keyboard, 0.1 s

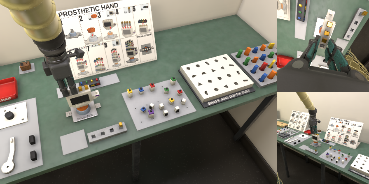R -237 597 488, 1 100 0, 36 0 -93, 26. Base. Camera 751, 2 78 62, 100 -2 0

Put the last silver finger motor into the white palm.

> d10 r9 s5
